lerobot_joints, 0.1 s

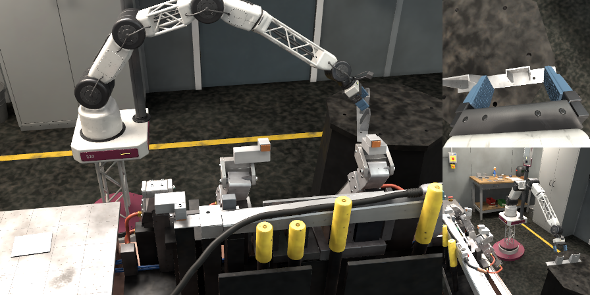R joints -82 36 28 59 -25 16 -149, 200 1183 861, 20 65 -73, 96 -30 0, 94. Camera 2111 384 2010, -82 7 -57, 10 99 -2
{"j1.pos": -82.3, "j2.pos": 35.6, "j3.pos": 28.4, "j4.pos": 59.2, "j5.pos": -24.6, "j6.pos": 15.8, "j7.pos": -149.2, "grip.pos": 100}

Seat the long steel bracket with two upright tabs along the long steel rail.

{"j1.pos": -82.2, "j2.pos": 37.7, "j3.pos": 28.6, "j4.pos": 57.8, "j5.pos": -25.5, "j6.pos": 14.9, "j7.pos": -148.3, "grip.pos": 100}
